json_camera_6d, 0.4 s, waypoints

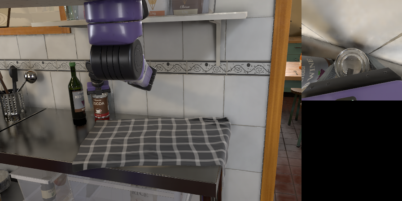R -279 19 1566, -3 74 67, 98 -11 17, 90. Camera 1416, -5 -95 -30
{"arm": {"position": [-0.279, 0.019, 1.566], "rotation": [-0.196, -0.660, 0.725, 0.980, -0.108, 0.167], "gripper": 0.090}}

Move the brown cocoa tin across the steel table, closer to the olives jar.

{"arm": {"position": [-0.279, 0.014, 1.564], "rotation": [-0.196, -0.660, 0.725, 0.980, -0.108, 0.167], "gripper": 0.066}}
